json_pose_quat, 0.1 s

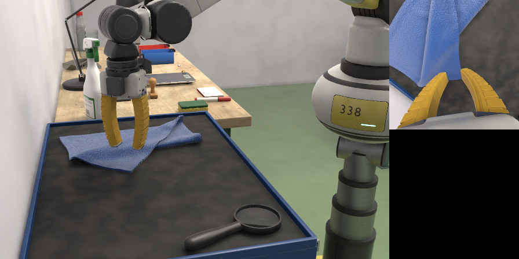R 690 -377 50, 0 0 -100, -25 97 0, 35. Camera 1374 212 421, -80 -49 -35, -52 86 0
{"arm": {"position": [0.690, -0.377, 0.050], "rotation": [0.001, 0.124, -0.992, 0.001], "gripper": 0.035}}

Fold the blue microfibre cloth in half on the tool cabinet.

{"arm": {"position": [0.690, -0.377, 0.026], "rotation": [0.001, 0.124, -0.992, 0.000], "gripper": 0.034}}
